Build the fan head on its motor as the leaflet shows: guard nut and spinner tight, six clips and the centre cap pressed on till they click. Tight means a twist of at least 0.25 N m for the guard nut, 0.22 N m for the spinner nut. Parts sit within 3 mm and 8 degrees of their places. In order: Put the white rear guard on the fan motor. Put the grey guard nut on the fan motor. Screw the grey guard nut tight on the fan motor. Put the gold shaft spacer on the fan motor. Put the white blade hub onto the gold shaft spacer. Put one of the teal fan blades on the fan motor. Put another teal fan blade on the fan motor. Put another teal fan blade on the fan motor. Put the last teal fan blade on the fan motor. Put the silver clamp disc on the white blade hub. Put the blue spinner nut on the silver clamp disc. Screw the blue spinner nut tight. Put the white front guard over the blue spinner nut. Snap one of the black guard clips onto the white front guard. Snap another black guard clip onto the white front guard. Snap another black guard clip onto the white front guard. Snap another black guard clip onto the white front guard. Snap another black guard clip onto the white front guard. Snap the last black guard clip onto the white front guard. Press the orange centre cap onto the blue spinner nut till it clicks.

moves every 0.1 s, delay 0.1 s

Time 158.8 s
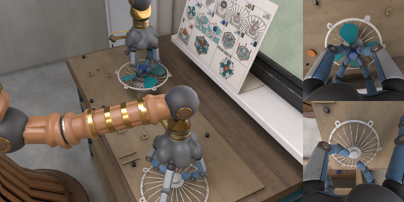C541 R517687380500600500594500466039t500471663i646500658m500529663r357500660e414629371 L493672499502600500414502551032t500526678i526500679m500474679r475500679e431540558

L499499500500487500500t500503500i503501499m500497499r497500500
L499499500500473500500t500502500e494515502
L499500500499461500500r497500500e486528506
L498501500499454500500t500501501i502500501m500498501e486528505
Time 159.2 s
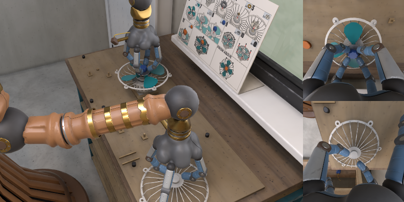C541 R517687380500600500594500466039t500471663i646500658m500529663r357500660e414629371 L493672499501600501403501525037t500528677i529501678m500471678r472500678e430542559

L499500500499451500500t500502501r498500501
L499499500499451501500t500502501i502499501m500498501r498500501
L499499501500452501500
L499499500500452500500t500501500e493515500
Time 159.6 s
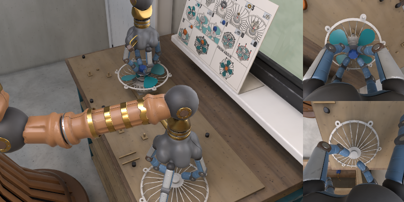C541 R517687380500600500594500466039t500471663i646500658m500529663r357500660e414629371 L493672499500600500408500461040t500530678i530501678m500470679r470500679e425551561

L499499500500452499500
L498499500500452500500t500501500
L499499500500452500500e493517499
L499500500501451500500
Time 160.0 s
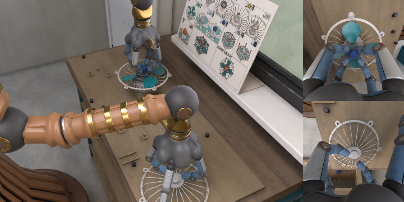C541 R517687380500600500594500466039t500471663i646500658m500529663r357500660e414629371 L493672499500600500467500406042t500531678i531500679m500469679r469500679e422557561

L498500500501451500500
L499499499500451499500
L499499500500451499500e489520497
L498499500500451500500
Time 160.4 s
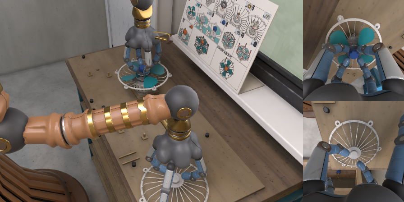C541 R517687380500600500594500466039t500471663i646500658m500529663r357500660e414629371 L493672499500600500541500409043t500531678i531500679m500469679r469500679e418564561

L498499500500451500500
L499499500501451500500
L499500500501451500500e491521493
L499500500501450500500
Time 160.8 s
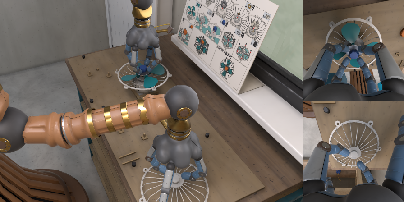C541 R517687380500600500594500466039t500471663i646500658m500529663r357500660e414629371 L493672499499600500592501462043t500531678i531500679m500469679r469500679e413572560

L499500499500450500500
L499500499500449499500
L498500500501448500500e489523488
L498500500501449500500
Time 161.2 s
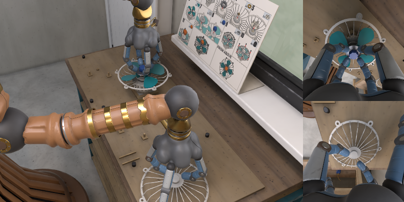C541 R517687380500600500594500466039t500471663i646500658m500529663r357500660e414629371 L493672499500600499592501538043t500531678i531500679m500469679r469500679e408582557

L499500500501449500500
L500499499501448500500
L499499499500448500500
L499500500500449500500
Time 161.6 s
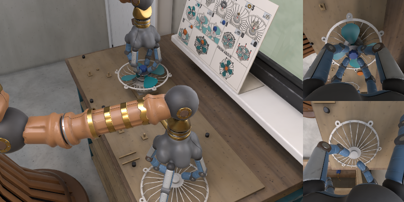C541 R517687380500600500594500466039t500471663i646500658m500529663r357500660e414629371 L493672499499600499537501593043t500531678i531500679m500469679r469500679e403592551

L499500501501458500500e496513488
L499500500501470500500
L499499500501485500500
L499499500
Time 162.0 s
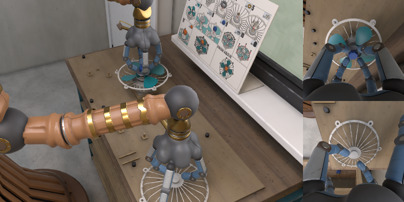C541 R517687380500600500594500466039t500471663i646500658m500529663r357500660e414629371 L493672499500600499481501598043t500531678i531500679m500469679r469500679e400599546

L499499500500500499500
hold
L498500500500500500500
Lt500498500i498500500m500503500r503500500
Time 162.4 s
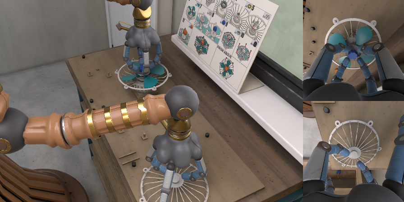C541 R517687380500600500594500466039t500471663i646500658m500529663r357500660e414629371 L493672499500600500480500598043t500531678i531500679m500469679r469500679e399599546

Lt500492500i492500500m500509500r509500500
L499500500t500489500i488500500m500512500r512500500
Lt500496500i497500499m500502499r502500499
L499500500500502500500t500499498i496500497m499506496r505500496
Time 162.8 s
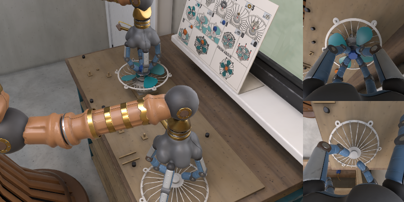C541 R517687380500600500594500466039t500471663i646500658m500529663r357500660e414629371 L493672499500600500480500598030t500524679i525500680m501475680r475500680e399599545

L499500500500513500500t500496496i491500494m499511493r510500493
L499499501500527500500t500493495i487500493m500515492r514500493
L499498501500539500500i488500494m501513493
L499498501500548500500r512499494
